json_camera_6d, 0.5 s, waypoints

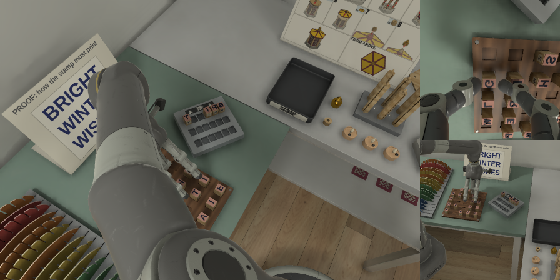R -153 58 772, 2 52 85, 86 43 -28, 25, tips 0 -25 176, 30 125 157, 0 23 178, -30 125 157. Camera 749, 5 -49 -87
{"arm": {"position": [-0.153, 0.058, 0.772], "rotation": [0.514, -0.737, 0.439, 0.858, 0.432, -0.278], "gripper": 0.025, "thumb": [0.000, -0.025, 0.176], "index": [0.030, 0.125, 0.157], "middle": [0.000, 0.023, 0.178], "ring": [-0.030, 0.125, 0.157]}}

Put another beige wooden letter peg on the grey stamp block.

{"arm": {"position": [-0.154, 0.062, 0.778], "rotation": [0.514, -0.737, 0.439, 0.858, 0.433, -0.277], "gripper": 0.003, "thumb": [0.000, -0.011, 0.171], "index": [0.030, 0.119, 0.162], "middle": [0.000, 0.002, 0.170], "ring": [-0.030, 0.120, 0.161]}}
